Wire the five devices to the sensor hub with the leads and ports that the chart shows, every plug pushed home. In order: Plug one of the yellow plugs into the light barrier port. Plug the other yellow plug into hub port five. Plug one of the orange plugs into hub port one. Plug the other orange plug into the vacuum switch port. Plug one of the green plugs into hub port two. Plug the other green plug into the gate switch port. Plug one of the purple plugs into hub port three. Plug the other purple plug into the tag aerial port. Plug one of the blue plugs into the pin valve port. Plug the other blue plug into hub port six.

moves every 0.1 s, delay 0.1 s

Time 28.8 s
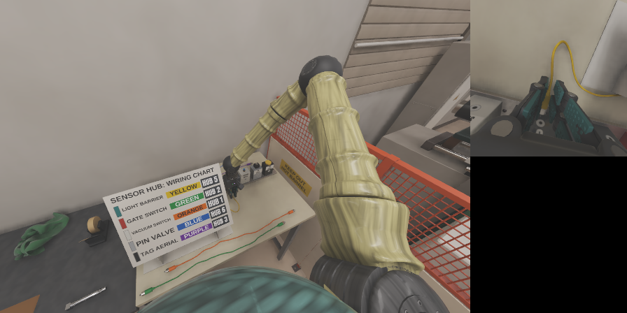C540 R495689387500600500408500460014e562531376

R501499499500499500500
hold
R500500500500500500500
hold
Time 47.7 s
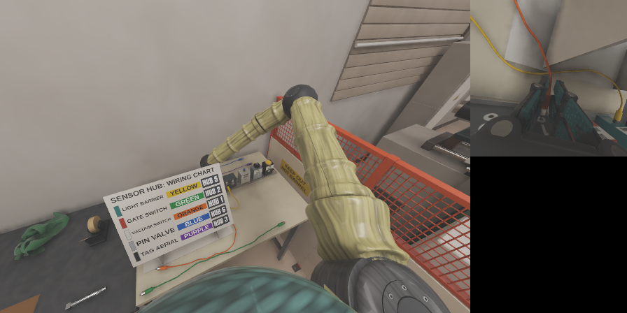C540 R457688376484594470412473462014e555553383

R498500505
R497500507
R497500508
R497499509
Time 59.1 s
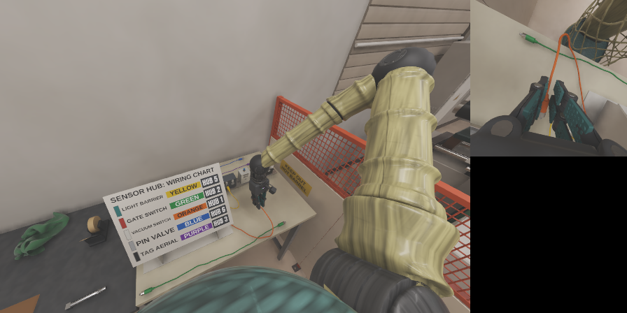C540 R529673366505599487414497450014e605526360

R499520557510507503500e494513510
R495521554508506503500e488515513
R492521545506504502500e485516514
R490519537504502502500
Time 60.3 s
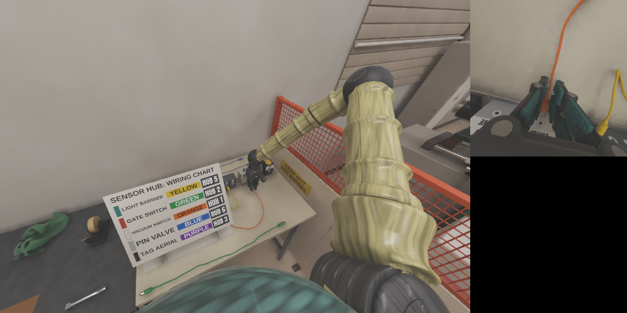C540 R525688399499600502408500460014e595536369

R496500503
R495500504
R495500503
R496499503
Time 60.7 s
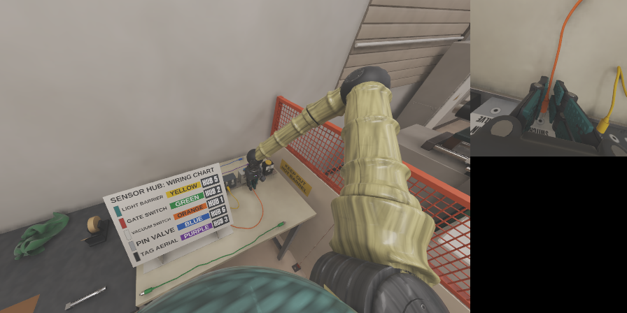C540 R524688401499600502408500460014e593537370

R497499504
R497499505e501504501
R497500505
R497500505
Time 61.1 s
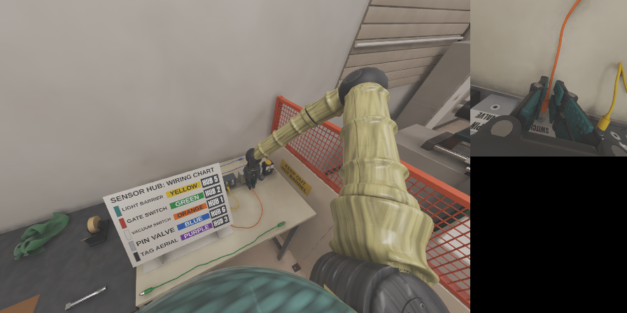C540 R523688402499600501408500460014e593538371

R497499506
R496499508
R496499509
R495499510
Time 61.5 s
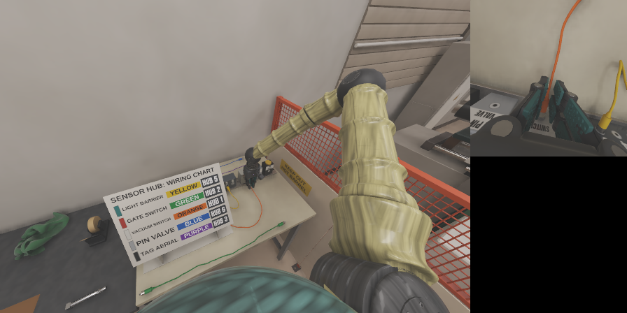C540 R522688404500600500409500459014e592538372

R495499510
R496499509
R499501501500500500500
R500501500501500500500
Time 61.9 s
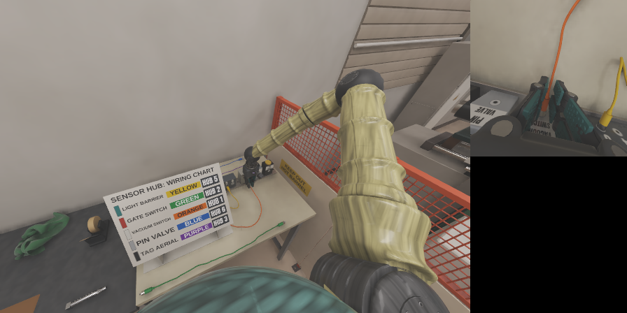C540 R522688405500600500409500460013e592538372

hold
hold
hold
hold
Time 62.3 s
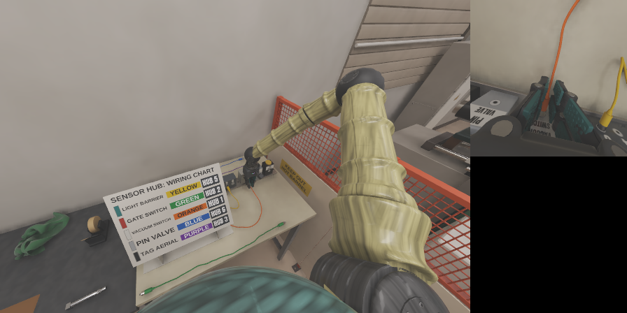C540 R522688405500600501409500460013e591538371

R499500500500500501514
R499500500501500501500
R500500500
hold
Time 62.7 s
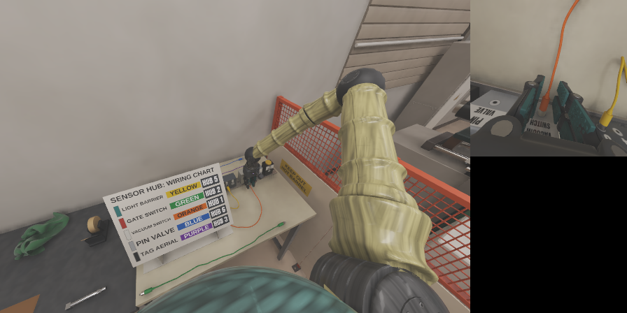C540 R522688404499600502409500460027e592538371

hold
R500492498
R501483497499501500500
R506474489498506500500e516485488
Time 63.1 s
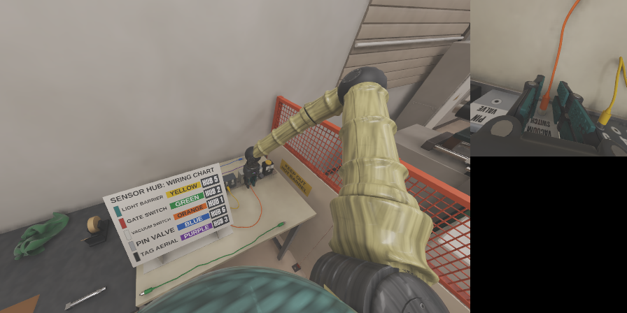C540 R522686404499600501408500460027e592537370

R513470478498513499503e524481482
R518475470497520499500
R521485465496525499500
R522494463495528499500e522491484
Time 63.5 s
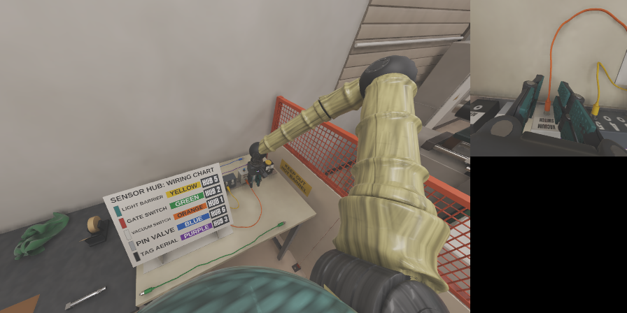C540 R529675393499600498401499486030e603528362

R523497463494529499503e526495483
R523500463495528500500e526497483
R523502462495529501500e526498482
R522504462495529501500e528499481
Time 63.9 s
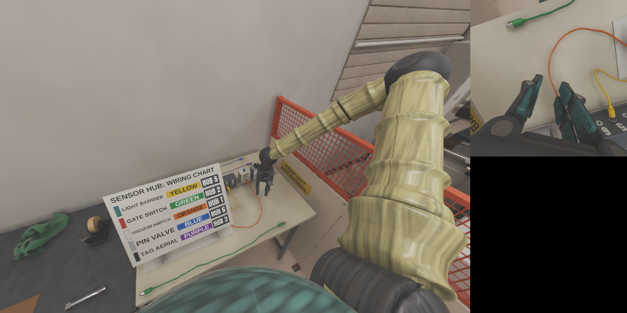C540 R538675377496600492404499528033e614526354

R521505463496528501500e528502480
R521507464496528502500
R522509463496528502503
R521510464496528502500e526504480
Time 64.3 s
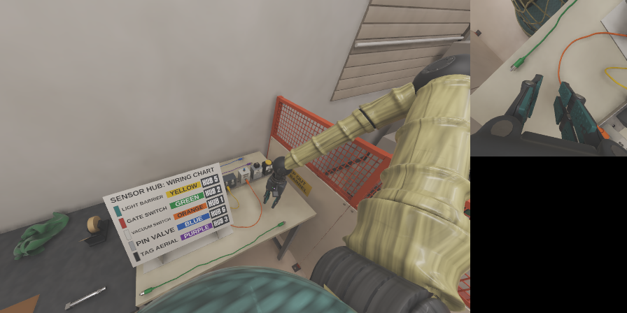C540 R548677361489599489424499565033e626527345

R519510466497527502500e526506479
R517509470498523502500e523506480
R514508475498519502500
R510506481499514501500
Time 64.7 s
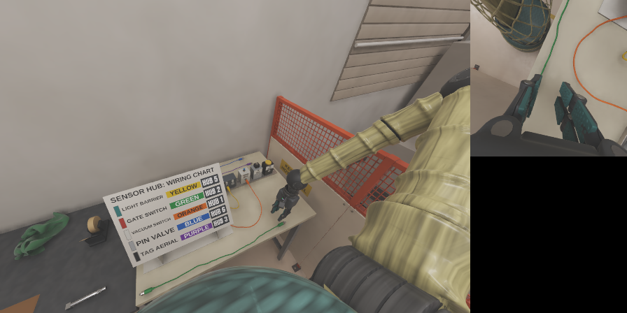C540 R555681348482598491452499588036e636529336

R506504487499510501500
R503502493
R501501497500502500500
hold
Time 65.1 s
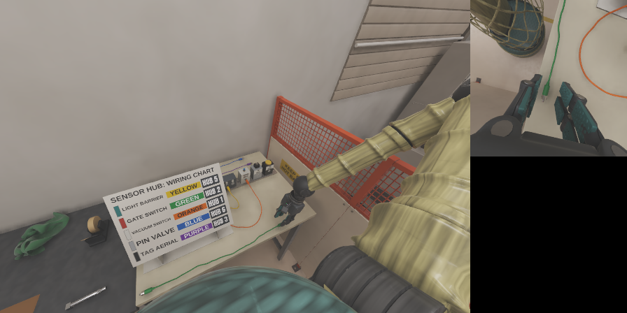C540 R557683345480598492460499592036e639530334

hold
R499508501500500499495
R499517501500500500491
R498523501
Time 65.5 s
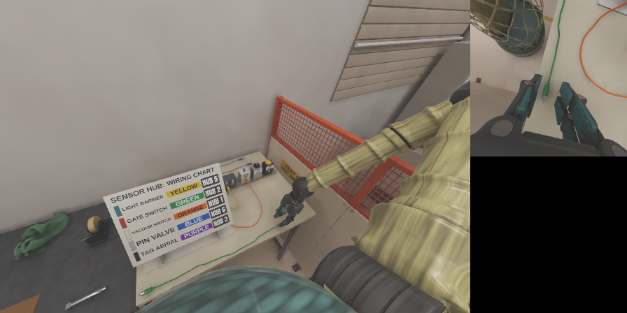C540 R557686345480598492461499592028e641535335

R498524501500500500500
R497521500e512535500
R496518498
R496513498
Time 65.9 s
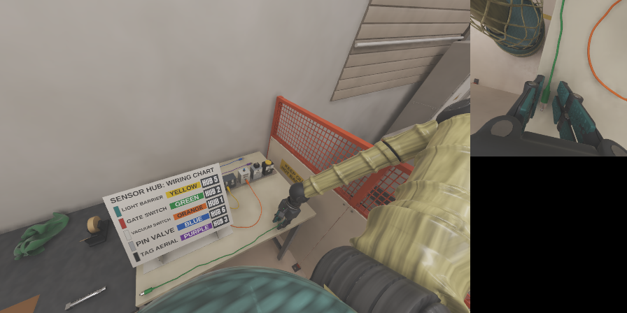C540 R556696345480598492461500592027e645549335

R497509498
R498505500
hold
R499500500500500500473
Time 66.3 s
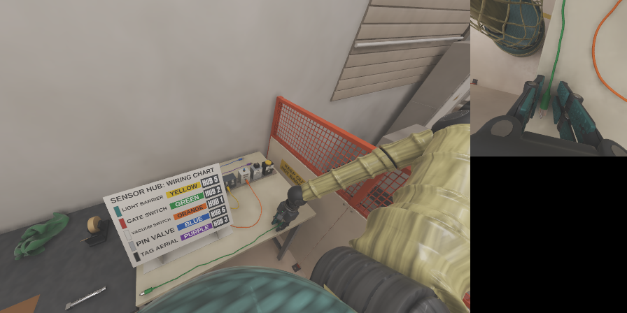C540 R555698345480598492461500592027e646553335

hold
hold
hold
hold
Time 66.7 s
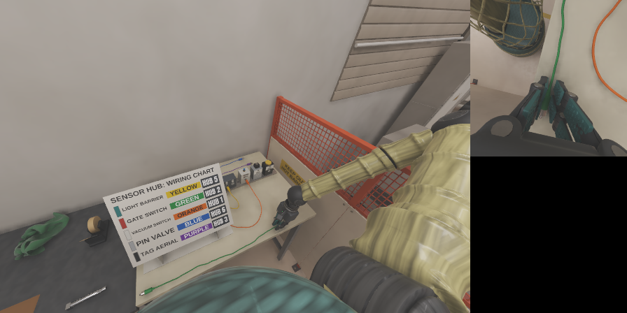C540 R555699345480598492461500592014e646554335

hold
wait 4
R497490501500499500500
R495479504500497500500
R489468511500493500500
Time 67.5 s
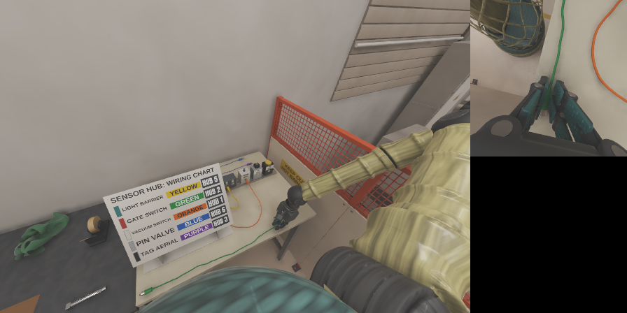C540 R554696345480598492460499591014e644548336

R483462517500488500500e474457512
R476464525500484499500e471466516
R471469531500482500500e472478518
R467474533500480500500e474488520
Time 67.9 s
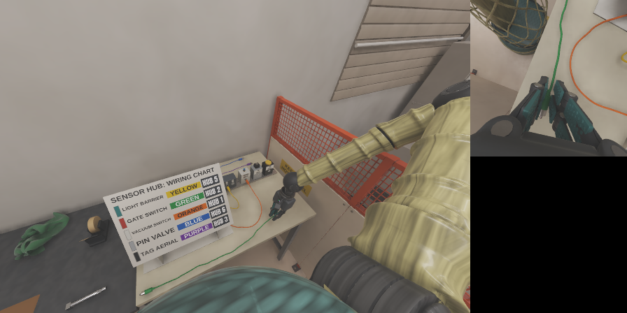C540 R547681354483598489443500582014e633533343

R465476533500479501500e474493520
R462478529500478501500e472495522
R460481526501477502500e471497522
R458485523502476503500e467498523
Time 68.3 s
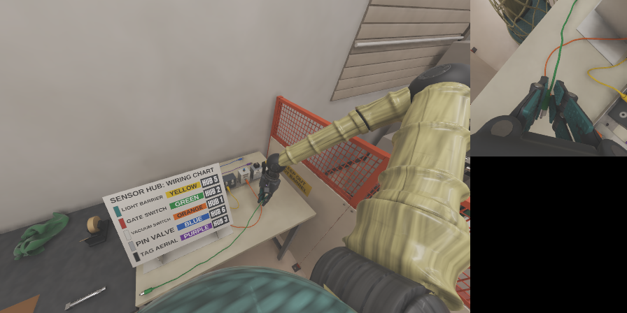C540 R531671367487598483420499560014e619531353

R457488521502476503500e466500523
R455490519501476503500e464502524
R454492516501476503500e463504523
R453495514501476504500e462506522
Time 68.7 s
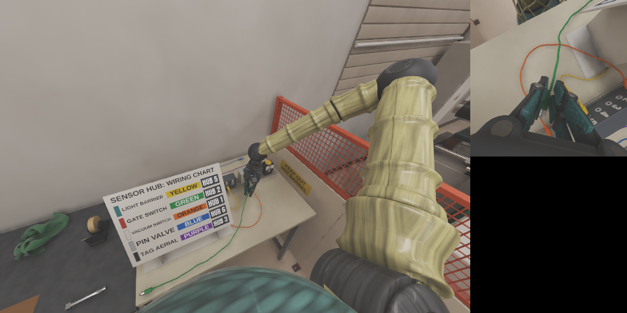C540 R513666376490597480404495527014e603531363

R453497511501476504500e461508521
R451500508501476504500e459510521
R450505504500477503500e456512521
R450511498500478503500e454515520
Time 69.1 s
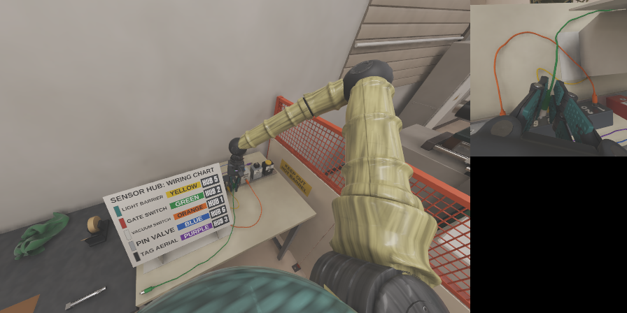C540 R492666381493597478401490491014e585535373

R452517493500480503500e454517518
R457525490500484503500e456519516
R464531490500487503500e460523514
R477534492500492502500e470523511
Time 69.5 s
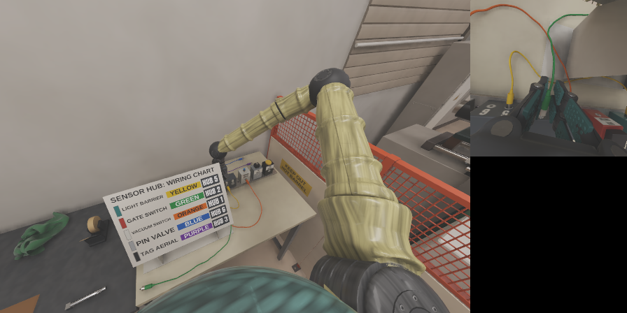C540 R473674378496597475407487465014e565543380

R490533496e481522508
R497526499
R500517499
R500508499
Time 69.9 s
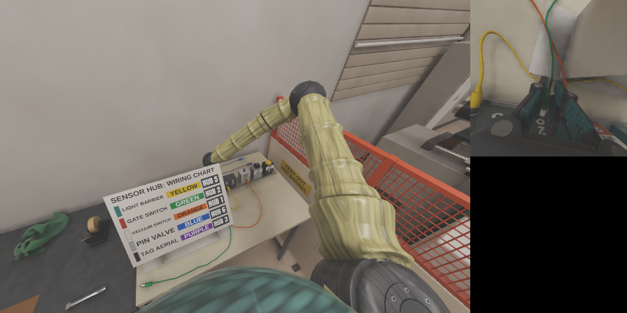C540 R468686377496597474409486460014e559550382

hold
hold
hold
R500500500
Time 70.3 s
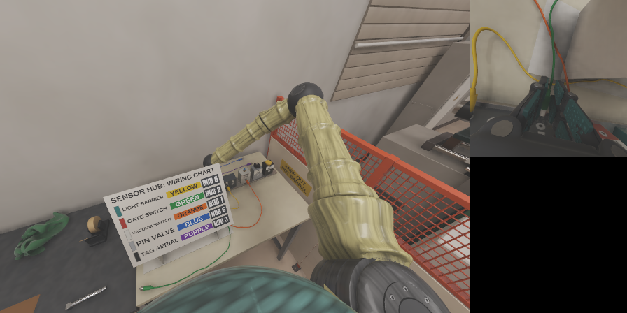C540 R468688377496597475409486461014e559551383

hold
R500500500
hold
hold
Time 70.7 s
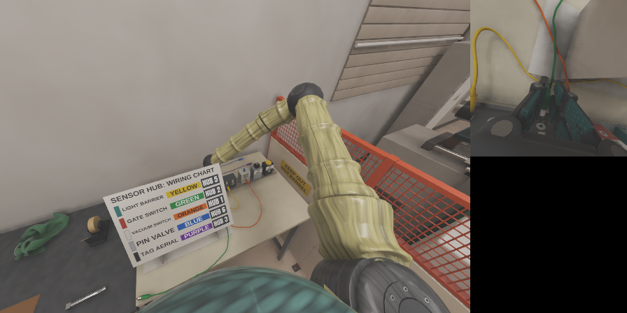C540 R468688377496597475409486461014e559551383

hold
R500500500
hold
hold
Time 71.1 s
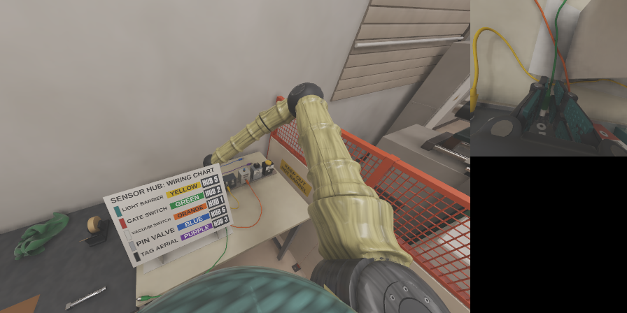C540 R468688377496597475409486461014e559551383

hold
hold
hold
hold
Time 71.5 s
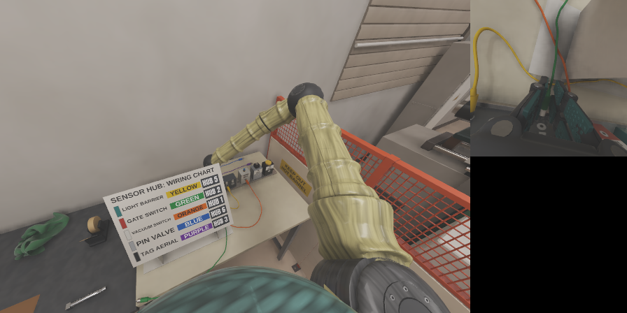C540 R468688377496597475409486461014e559551383

hold
hold
hold
hold
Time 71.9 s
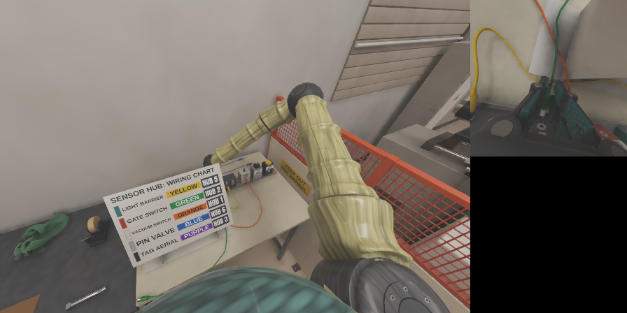C540 R468688377496597475409486461014e559551383

hold
hold
hold
hold
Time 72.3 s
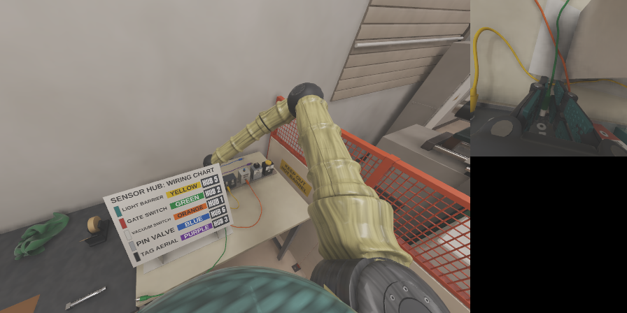C540 R468688377496597475409486461014e559551383

hold
hold
hold
hold
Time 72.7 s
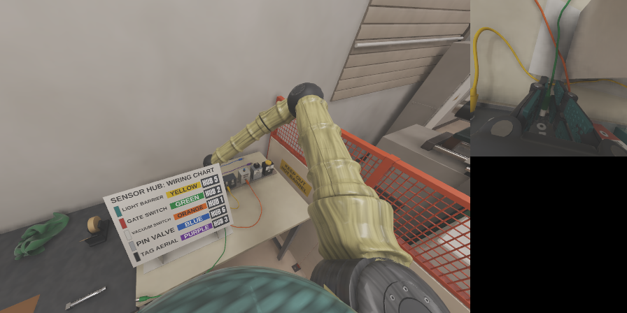C540 R468688377496597475409486461014e559551383

hold
hold
hold
hold
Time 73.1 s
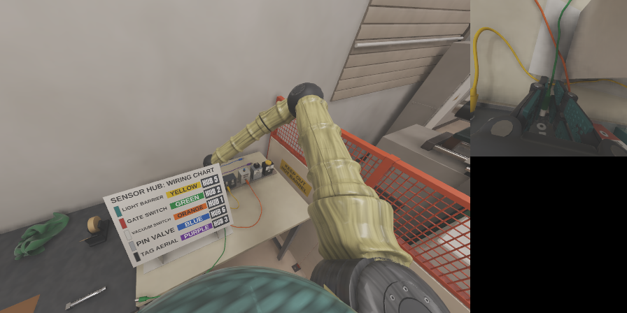C540 R468688377496597475409486461014e559551383

hold
hold
hold
hold
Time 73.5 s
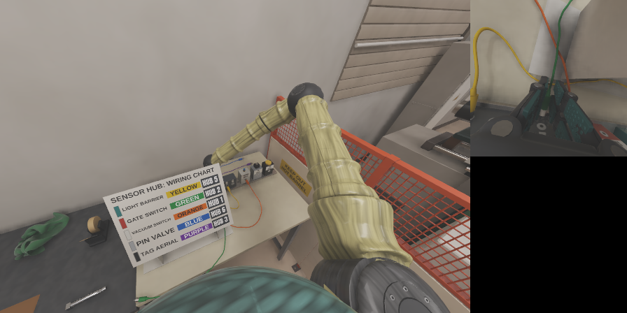C540 R468688377496597475409486461014e559551383

hold
hold
hold
hold
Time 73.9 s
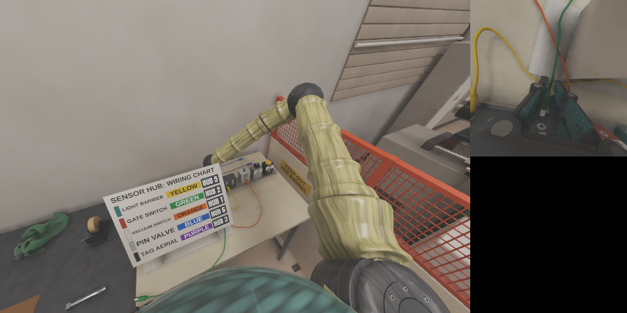C540 R468688377496597475409486461014e559551383

hold
hold
hold
hold
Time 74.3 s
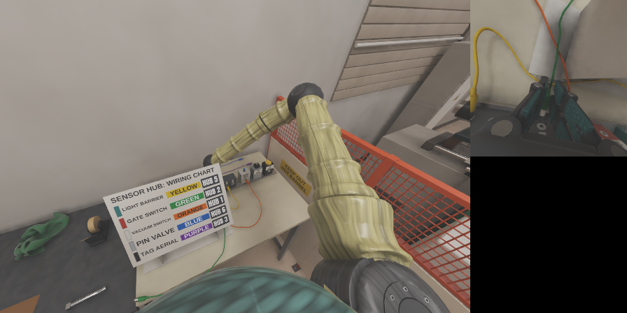C540 R468688377496597475409486461014e559551383

hold
hold
hold
hold
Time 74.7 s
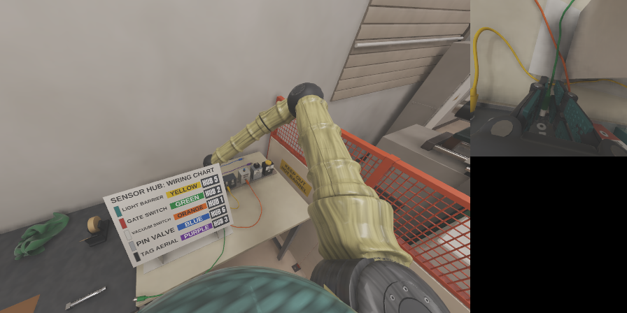C540 R468688377496597475409486461014e559551383

hold
hold
hold
hold
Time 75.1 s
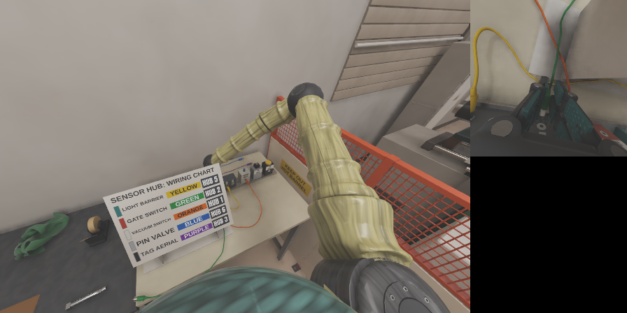C540 R468688377496597475409486461014e559551383

hold
hold
R499500500
R497499502
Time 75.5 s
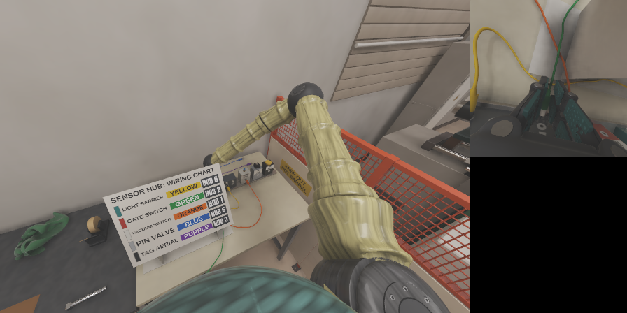C540 R468688377496597475409486461014e558551383

R496499503
R495499503
R495500504
R496500504
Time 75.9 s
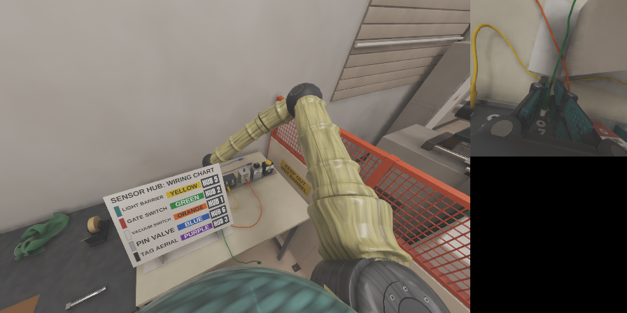C540 R466688378496597475409486461014e557551383

R498500504
R498500505
R497499505
R497499505
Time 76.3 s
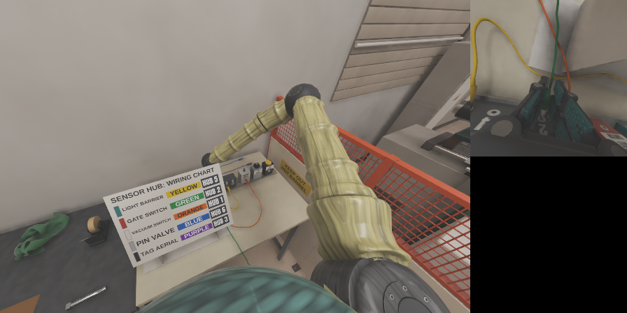C540 R465688380496597475409486461014e556552383

R497499506e501502500
R497499507e501502500
R497499508e500501500
R496499510e500500500
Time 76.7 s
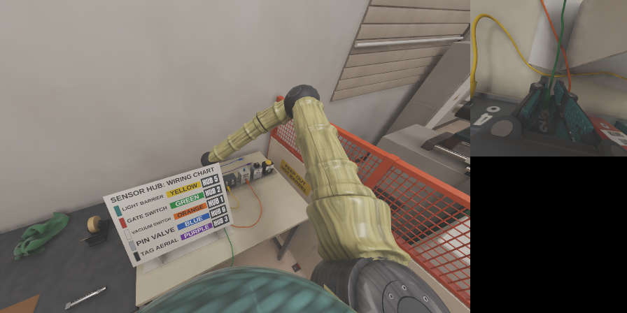C540 R464688381496596474409485460014e556553384

R496499511
R497499509
R500500501500500500500
R500500501501500500500
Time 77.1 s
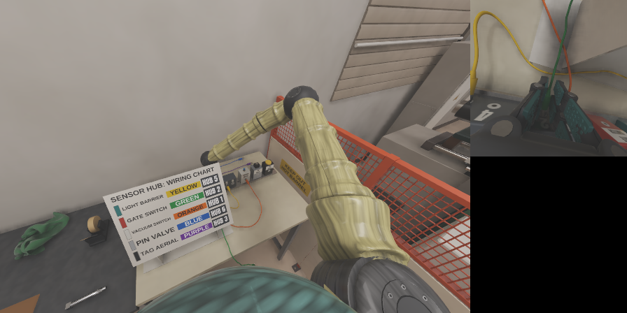C540 R464688383496596473409485460014e556554384

hold
hold
hold
hold
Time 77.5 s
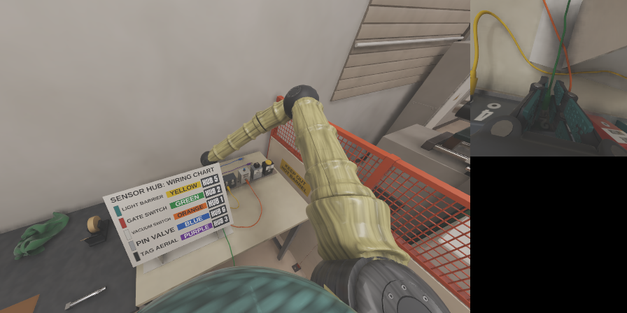C540 R464688382496596474410486460014e556553384

hold
hold
hold
hold
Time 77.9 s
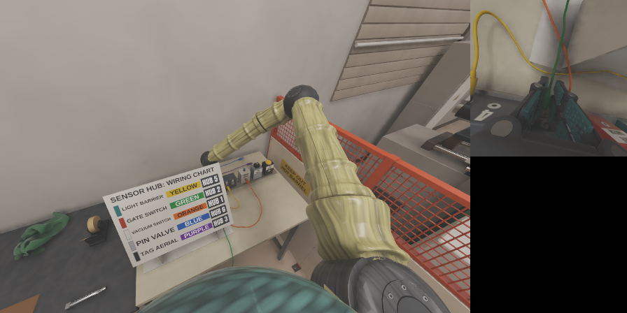C540 R464688382496596474410486460014e556553383

hold
hold
hold
hold
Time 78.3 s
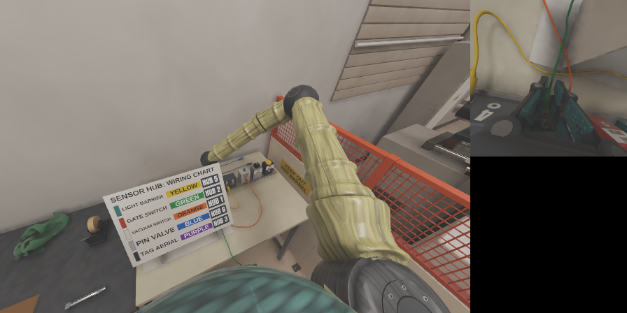C540 R464688382496596474410486460014e556553383

hold
hold
hold
hold
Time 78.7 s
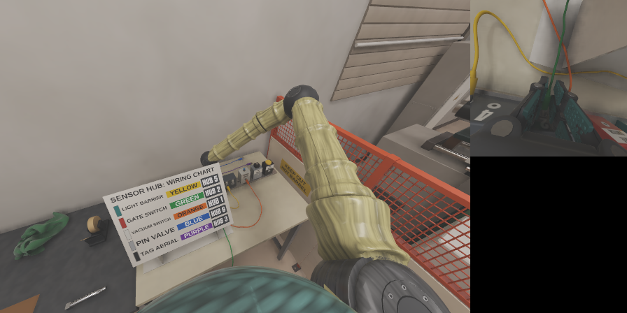C540 R464688382496596474410486460014e556553383

hold
hold
hold
hold
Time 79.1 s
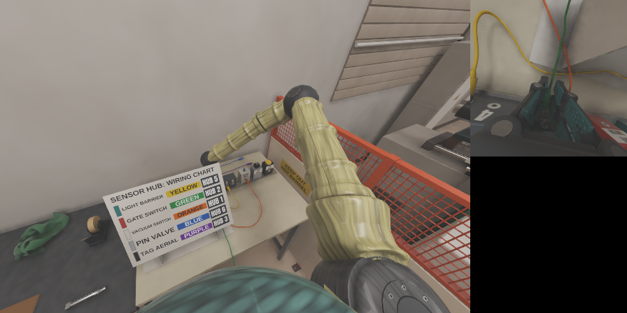C540 R464688382496596474410486460014e556553383

hold
hold
hold
hold
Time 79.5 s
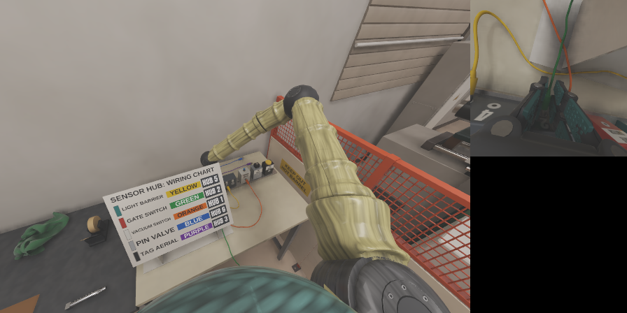C540 R464688382496596474410486460014e556553383

hold
hold
hold
hold
